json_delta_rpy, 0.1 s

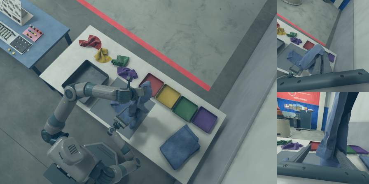R 622 -51 1050, 98 -9 -17, -9 -100 0, 102. L 642 -125 1728, 64 -12 -76, 45 -74 50, 6. Base. Camera 205 -327 2976, 30 16 -94, 59 -80 5

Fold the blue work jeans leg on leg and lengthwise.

{"left": {"grip": 0.04}}
